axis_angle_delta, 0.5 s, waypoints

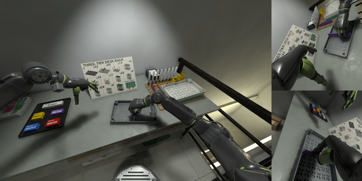R 450 13 60, 4 16 -99, 17 97 16, 0, tips 15 37 125, 24 50 125, 6 53 125, -10 43 56, -22 42 51. L 452 270 226, 0 0 -100, -77 64 0, 96, tips 15 12 123, 23 -106 124, 6 -106 125, -10 -40 66, -21 -39 60. Base. Head 0 43. Camera 105 1 594, 73 0 -68, 0 -100 0

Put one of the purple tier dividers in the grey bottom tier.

right position: 0.0 0.6 -1.3; rotation: -1.00 0.01 0.01 8.0; thumb: 0.3 1.2 -0.4; index: -0.1 -0.1 -0.1; middle: 0.0 -0.5 -0.2; ring: 0.0 0.0 0.0; little: 0.0 0.0 0.0
left position: 0.0 0.0 0.0; thumb: 0.0 0.0 0.0; index: -0.1 0.0 0.0; middle: 0.0 0.0 0.0; ring: 0.0 0.0 0.0; little: 0.0 0.0 0.0
base: 0.0 0.0 0.0
head: 0.1 0.0
